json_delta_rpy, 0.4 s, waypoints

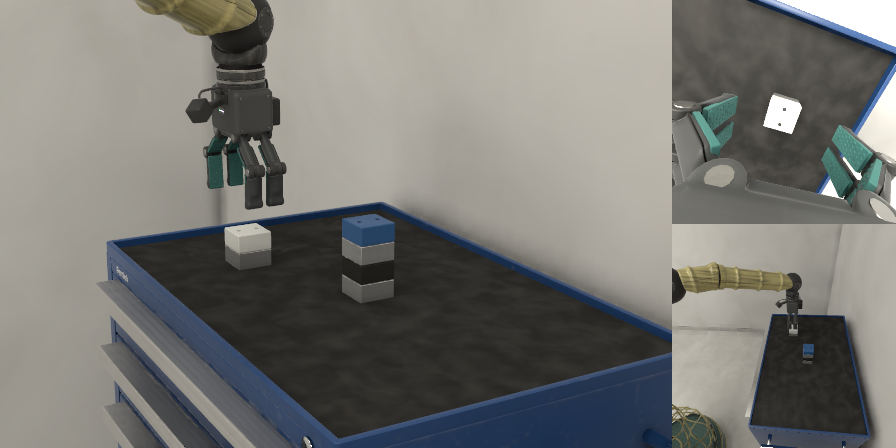R 947 -194 95, 0 -1 -100, 70 72 0, 112. Camera -326 -691 456, 92 27 -28, 28 -96 0

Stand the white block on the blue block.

{"arm": {"position": {"x": -0.4, "y": -3.6, "z": -34.9}, "rotation": {"roll": 0.1, "pitch": 0.2, "yaw": -0.5}}}
